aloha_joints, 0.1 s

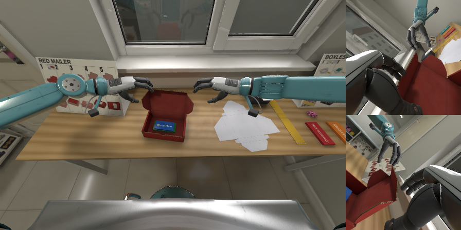R joints 114 58 -128 110 22 17 54, 509 -129 960, 29 48 -83, 25 79 55, 68, tips 15 5 124, 21 88 125, 4 88 125. L joints 70 61 -71 111 118 -25 -54, 511 124 962, 30 -48 -83, -26 79 -55, 68, tips 15 -5 124, 21 -88 126, 5 -89 125. Torso joints 263. Base. Head 0 54. Camera 159 0 1307, 58 0 -81, 0 -100 0
[1.215, 1.066, -1.236, 1.932, 2.063, -0.428, -0.945, 0.71, 0.015, -0.005, 0.124, 0.021, -0.088, 0.126, 0.005, -0.089, 0.125, 1.995, 1.005, -2.236, 1.918, 0.389, 0.294, 0.937, 0.71, 0.015, 0.005, 0.124, 0.021, 0.088, 0.125, 0.004, 0.088, 0.125, 0.263, 0.000, 0.000, 0.000, -0.002, 0.948]

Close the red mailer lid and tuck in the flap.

[1.238, 1.027, -1.225, 1.879, 2.082, -0.467, -0.913, 0.71, 0.015, -0.005, 0.124, 0.021, -0.088, 0.126, 0.004, -0.088, 0.125, 2.013, 0.965, -2.246, 1.870, 0.410, 0.321, 0.988, 0.71, 0.015, 0.005, 0.124, 0.021, 0.089, 0.125, 0.004, 0.088, 0.125, 0.263, 0.000, 0.000, 0.000, -0.001, 0.948]
